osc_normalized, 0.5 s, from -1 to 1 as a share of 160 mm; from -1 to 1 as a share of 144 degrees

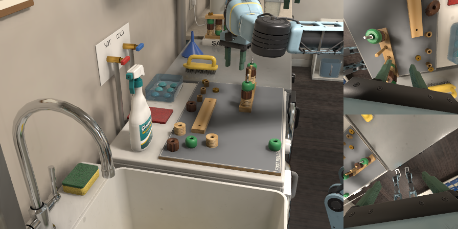R 428 -56 1173, 0 0 -100, 0 -100 0, 110. L 504 268 1000, 0 -1 -100, 100 -6 0, 49. Base. Camera -92 1441 1509, 53 -69 -48, -80 -59 -3

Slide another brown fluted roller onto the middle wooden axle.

[0.000, 0.000, 0.000, 0.000, 0.000, 0.000, -1.00, 0.293, 0.614, -0.285, 0.000, 0.000, 0.069, 0.11, 0.000, 0.000, 0.000]
